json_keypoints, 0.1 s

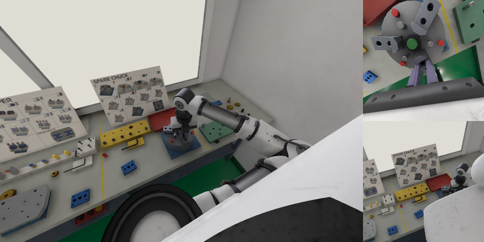R 549 -196 976, -1 0 -100, -28 -96 0, 15. Base. Head -26 49. Camera 240 -34 1479, 60 -29 -75, -44 -90 0
{"arm": {"points": [549.8, -195.5, 1095.8, 553.8, -179.0, 975.7, 544.3, -212.2, 975.8]}, "base": [0.0, 0.0, 0.000], "head": [-0.450, 0.849]}

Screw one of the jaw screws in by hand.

{"arm": {"points": [549.7, -195.7, 1095.8, 558.9, -172.0, 975.9, 541.9, -218.5, 975.6]}, "base": [0.0, 0.1, 0.000]}
